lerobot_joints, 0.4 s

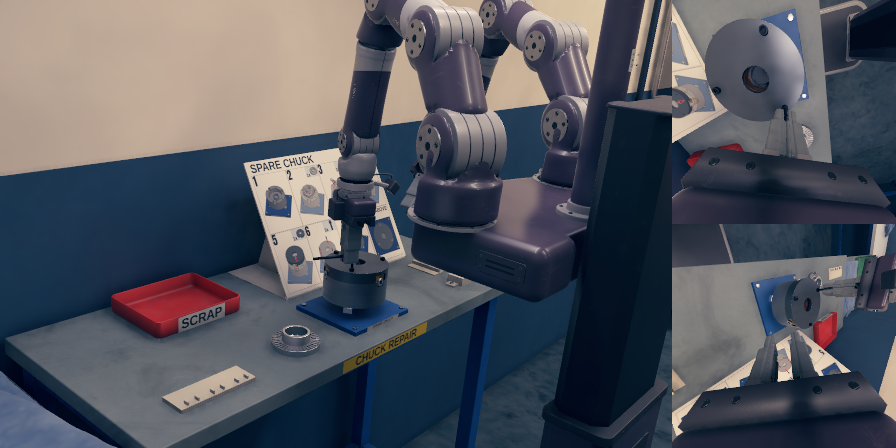R joints 21 35 26 103 55 53 -72, 389 -162 193, -1 71 -71, -2 71 71, 22. L joints -22 28 29 111 0 12 89, 355 69 142, 0 0 -100, -92 39 0, 4. Torso joints 863. Base. Camera -486 1050 616, 64 -71 -30, -73 -68 7
{"right_j1.pos": 21.4, "right_j2.pos": 35.2, "right_j3.pos": 25.9, "right_j4.pos": 102.9, "right_j5.pos": 55.1, "right_j6.pos": 52.6, "right_j7.pos": -71.7, "right_grip.pos": 23, "left_j1.pos": -22.2, "left_j2.pos": 27.9, "left_j3.pos": 29.4, "left_j4.pos": 110.7, "left_j5.pos": -0.2, "left_j6.pos": 12.0, "left_j7.pos": 89.3, "left_grip.pos": 5, "t1.pos": 863.3, "forward.pos": 0.0, "left.pos": 0.0, "turn_left.pos": 0.0}

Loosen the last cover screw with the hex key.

{"right_j1.pos": 21.4, "right_j2.pos": 35.2, "right_j3.pos": 25.9, "right_j4.pos": 102.9, "right_j5.pos": 55.1, "right_j6.pos": 52.7, "right_j7.pos": -71.6, "right_grip.pos": 23, "left_j1.pos": -22.3, "left_j2.pos": 27.7, "left_j3.pos": 29.7, "left_j4.pos": 110.8, "left_j5.pos": -0.4, "left_j6.pos": 12.0, "left_j7.pos": 106.8, "left_grip.pos": 0, "t1.pos": 863.2, "forward.pos": 0.0, "left.pos": 0.0, "turn_left.pos": 0.0}
